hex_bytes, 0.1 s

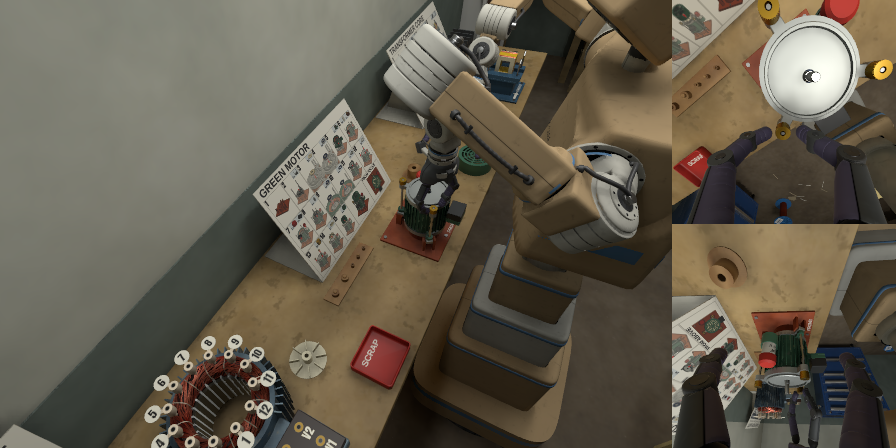R 255 682 845, -30 84 -45, 83 0 -56, 126, tips 0 -75 146, 0 74 147. L 174 687 632, 0 100 0, 89 0 45, 27, tips 0 22 146, 0 -22 147. Base. Camera 862, -7 76 65, 100 9 0

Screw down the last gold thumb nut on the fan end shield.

8008008008008008000138008008008008008008008058088007FE71CC8A800800800800800800800800800
